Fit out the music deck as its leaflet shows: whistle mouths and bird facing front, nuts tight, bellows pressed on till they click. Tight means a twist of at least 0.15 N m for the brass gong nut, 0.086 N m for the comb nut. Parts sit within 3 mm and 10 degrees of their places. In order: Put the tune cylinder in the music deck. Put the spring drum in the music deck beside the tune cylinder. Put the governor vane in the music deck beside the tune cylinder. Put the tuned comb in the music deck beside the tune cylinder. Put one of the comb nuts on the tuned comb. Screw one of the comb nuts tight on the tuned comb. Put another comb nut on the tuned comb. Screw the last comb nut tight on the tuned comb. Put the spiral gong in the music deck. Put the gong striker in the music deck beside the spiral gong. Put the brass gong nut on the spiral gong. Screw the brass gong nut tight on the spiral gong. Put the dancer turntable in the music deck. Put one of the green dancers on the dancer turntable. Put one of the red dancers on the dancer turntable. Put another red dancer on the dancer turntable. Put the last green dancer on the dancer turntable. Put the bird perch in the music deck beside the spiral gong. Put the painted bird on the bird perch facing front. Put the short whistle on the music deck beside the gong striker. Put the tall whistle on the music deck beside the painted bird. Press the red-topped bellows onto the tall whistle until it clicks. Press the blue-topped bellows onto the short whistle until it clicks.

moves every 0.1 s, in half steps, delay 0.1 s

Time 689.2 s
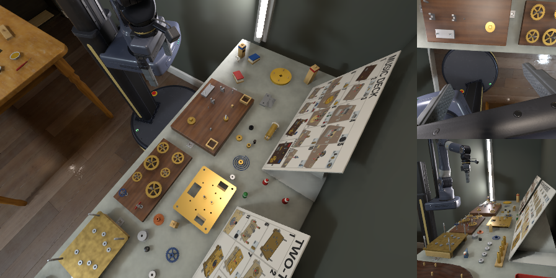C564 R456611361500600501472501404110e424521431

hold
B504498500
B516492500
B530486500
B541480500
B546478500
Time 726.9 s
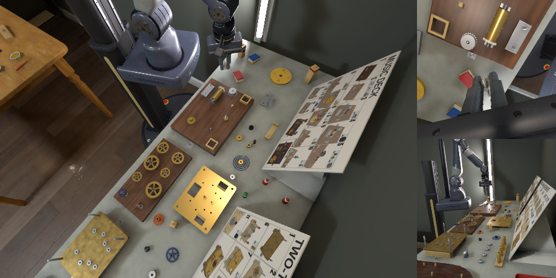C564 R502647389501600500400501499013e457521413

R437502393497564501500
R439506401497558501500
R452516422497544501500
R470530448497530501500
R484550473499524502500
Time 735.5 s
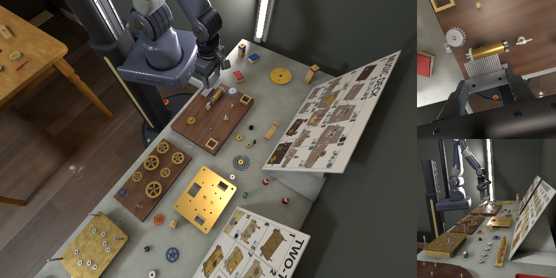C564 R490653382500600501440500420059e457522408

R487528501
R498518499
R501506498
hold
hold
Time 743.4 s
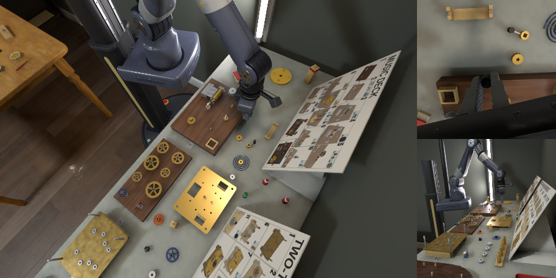C564 R520657347500600500468500405016e481537384

R417472569501436503500
R412488572500434500500
R412496572500434500500
R412498572501438503500
R415502569501446503500
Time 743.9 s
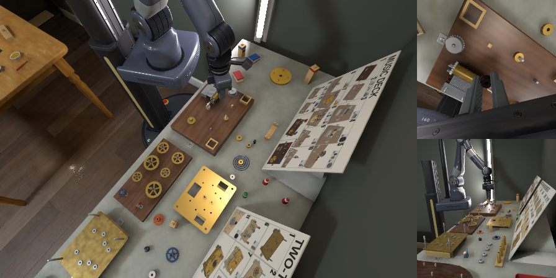C564 R497652367500600500528500404016e464525399

R430510557500460500500
R448520543500472500500
R472526524501482503500
R491528507499490502500
R498518499500496500500
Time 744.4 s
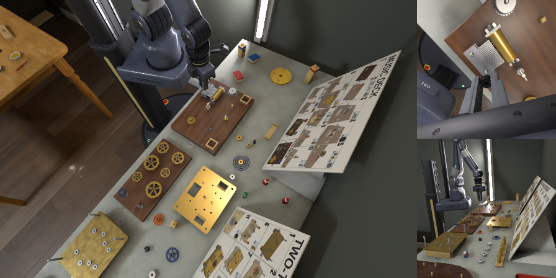C564 R483656378499600500555500416016e456522406

R500506500
R500500500
hold
hold
R501504498
R501508498501500498500
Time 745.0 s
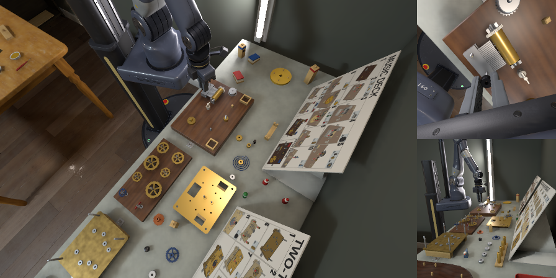C564 R483658378500600500556500417016e458523404

R500508500
R500508500
R500508500
R500510500
R498510499
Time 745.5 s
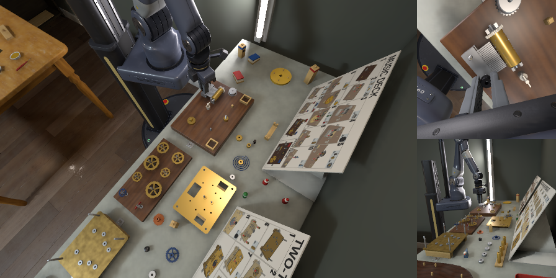C564 R483660378500600500556500417016e460524401

R498508499
R498508499
R498508499
R498506499
hold
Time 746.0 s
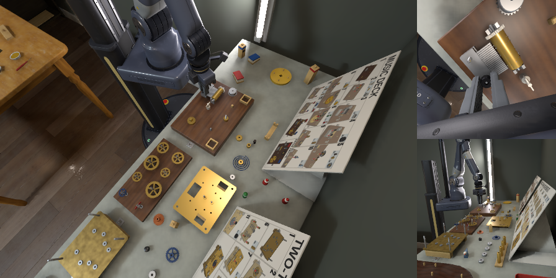C564 R483663378501600501556500417016e463525399

hold
hold
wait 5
R498500499500548500500
R498500499500596500500
R498500499500614500500
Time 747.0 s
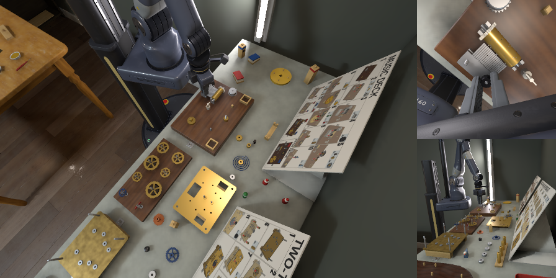C564 R483663378501600500534500406016e463525398

R498500499502618501500
R498500499502616501500
R498500499501616498500
R498498499501616498500
R498498499503618499500
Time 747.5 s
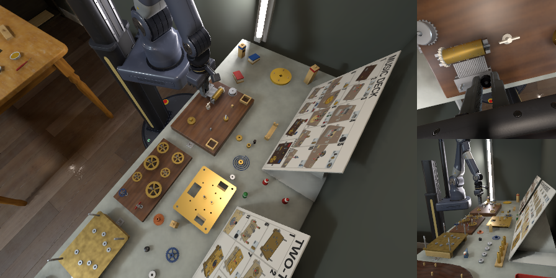C564 R483663378501600500433500426016e463525398

R500498500503616499500
R500498500503616499500
R500498500500616500500
R500498500501616498500
R500498500501616498500
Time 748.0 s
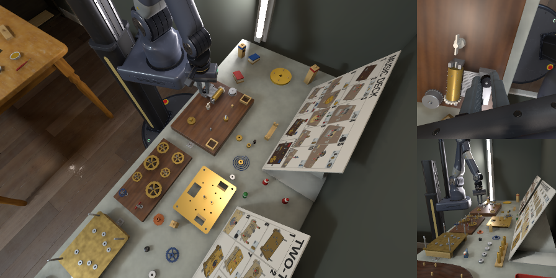C564 R483663378500600500401500514016e463525398

R500498500501616498500
R500498500501614498500
R500498500501614498500
R500498500501614498500
R500498500501616498500
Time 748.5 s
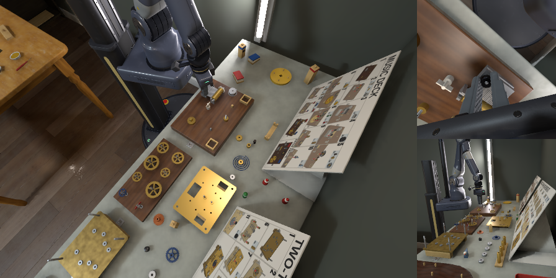C564 R483663378500600500476500597016e463525398

R500498500501616498500
R500498500501608498514
R500498500500568500509
R500498500500524500500
hold
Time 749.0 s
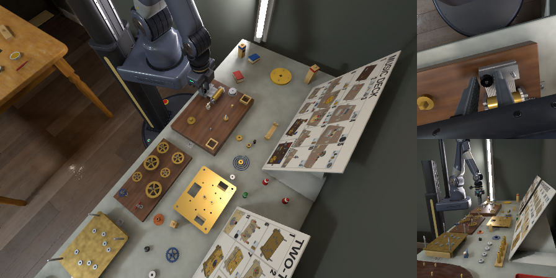C564 R483663378500600500556500583025e463525399

R500500500500492500500
R500498500500452500500
R500498500500410500500
R498498499500390500500
R498500499499386502500
